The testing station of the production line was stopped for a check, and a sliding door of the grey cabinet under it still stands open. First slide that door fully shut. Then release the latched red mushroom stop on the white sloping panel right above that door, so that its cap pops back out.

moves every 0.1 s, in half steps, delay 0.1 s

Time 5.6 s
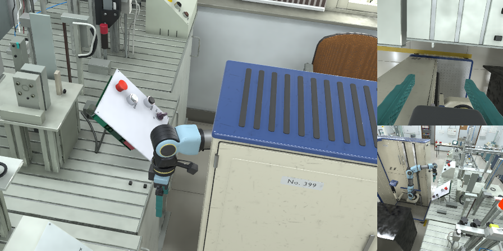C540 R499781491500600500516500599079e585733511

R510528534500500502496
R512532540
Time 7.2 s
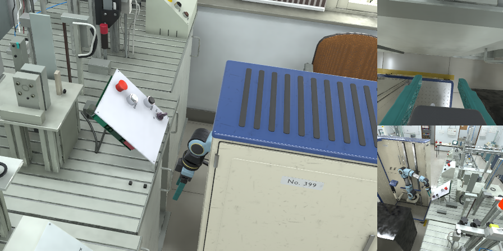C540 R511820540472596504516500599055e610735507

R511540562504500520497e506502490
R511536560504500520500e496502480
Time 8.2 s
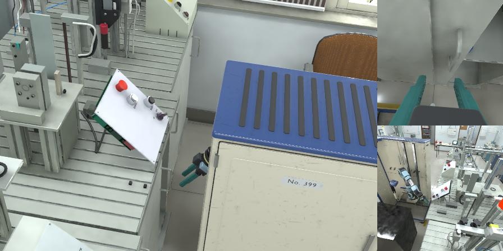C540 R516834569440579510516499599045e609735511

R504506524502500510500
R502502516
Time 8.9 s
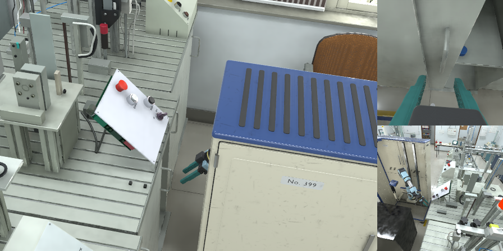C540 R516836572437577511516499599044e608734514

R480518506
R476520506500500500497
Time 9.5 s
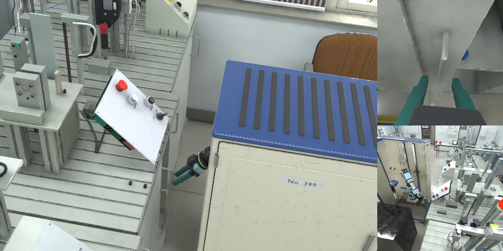C540 R507843575437577511516499599038e593733520

R472522506
R476520504
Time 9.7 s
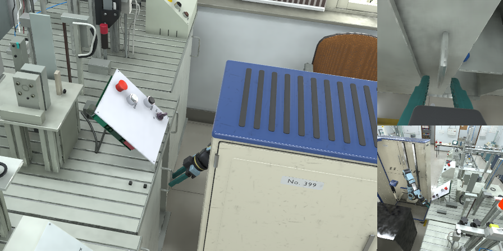C540 R504846576436576511516499599034e587733521

R480516504
R484512504
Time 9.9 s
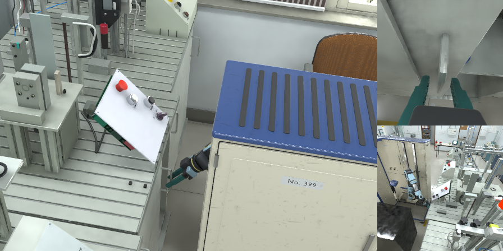C540 R501848576436576511516499599034e582734522

R492506502
hold
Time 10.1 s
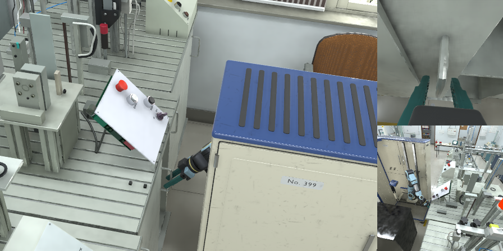C540 R500849576436576511516499599034e580734522

R500498500
R500498500500500500466
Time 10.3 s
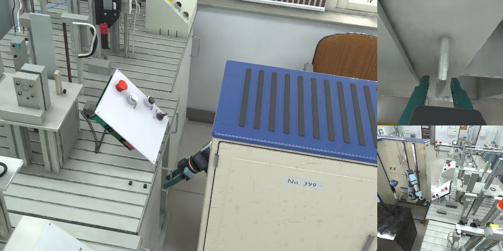C540 R500849576436576511516499599034e580734522

hold
hold
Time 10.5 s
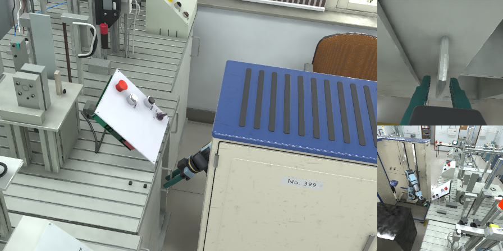C540 R500849576436576511516499599021e580734522

hold
hold
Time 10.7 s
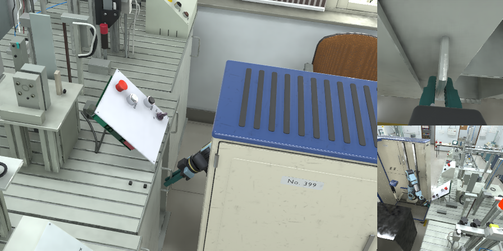C540 R500849576436576511516499599009e580734522

hold
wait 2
R502500508
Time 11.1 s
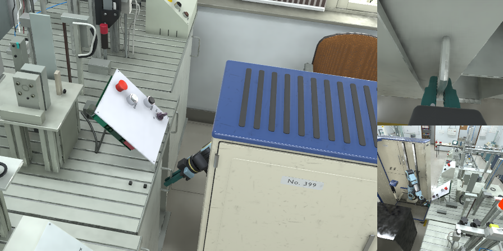C540 R500849576436576511516499599009e580734522

R504500516
R504500522
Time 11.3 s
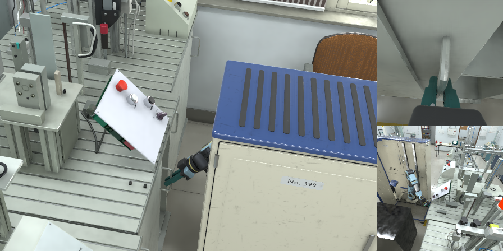C540 R500849578436576511516499599009e579734523

R506500526
R506500532
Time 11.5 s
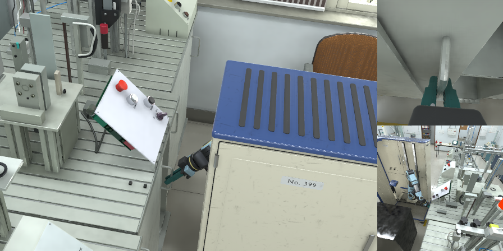C540 R501849580436576511515499599009e578734523

R506500536
R506500538
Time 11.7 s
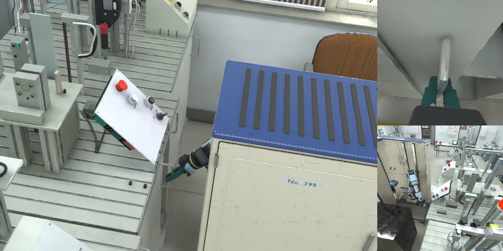C540 R501849584436576510515499599009e575735524

R508500540
R508500542
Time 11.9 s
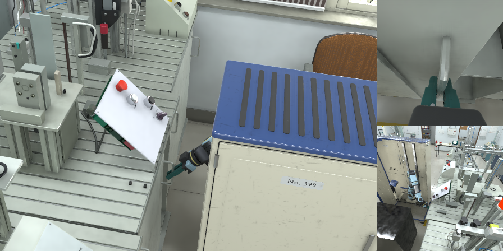C540 R502849587436576510515499599009e573735526

R508500544
R510500546
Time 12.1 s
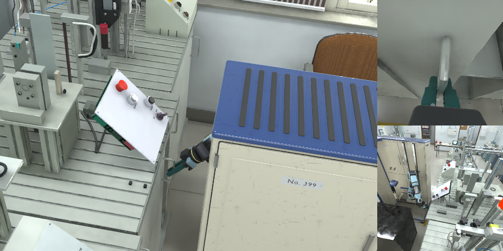C540 R503849592436576510515499599009e570736528

R511500548
R511500548
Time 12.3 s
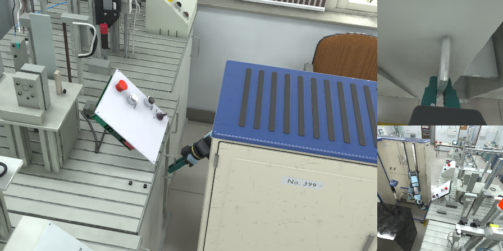C540 R504849597436576510515499599009e567737530

R509500548
R509500548
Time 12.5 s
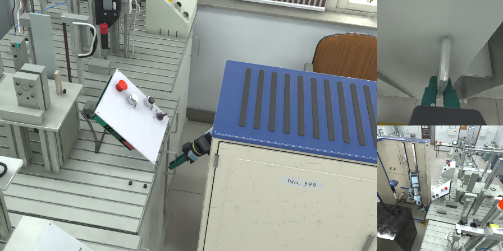C540 R505849603436576510515499599009e564738532

R509500548e468514522
R509500548e468514522
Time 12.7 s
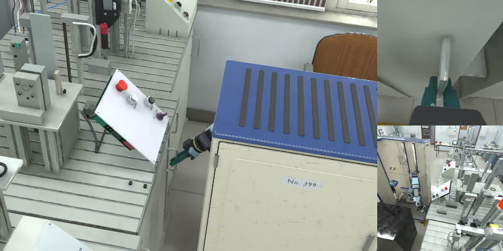C540 R505849606436576510515499599009e561740535

R508500546
R508500542
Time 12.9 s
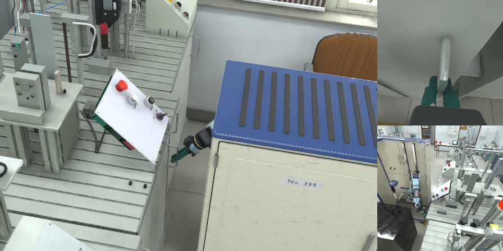C540 R506849611436576510515499599009e558741537

R508500540
R508500538
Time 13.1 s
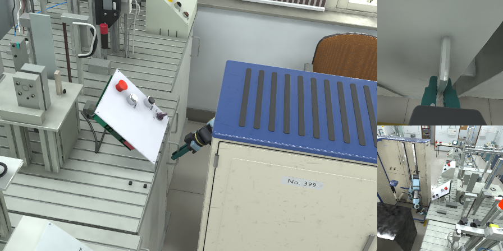C540 R507849615436576510515499599009e556743540

R508500536
R506500532
